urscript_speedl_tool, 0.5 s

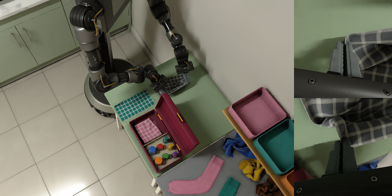R 184 1685 783, 53 81 -27, 71 -25 65, 3. L 326 1684 876, 31 81 -50, -95 22 -23, 3. Base. Camera 1753, 3 91 40, 100 -3 0

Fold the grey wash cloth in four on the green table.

speedl(in_tool([-0.001, 0.011, 0.032, 0.01, -0.04, 0.22]), a=5) # right
rq_move(186) # right
speedl(in_tool([-0.008, -0.017, 0.029, 0.02, 0.05, 0.03]), a=5) # left
rq_move(186) # left
set_base([0.000, 0.000, 0.000])
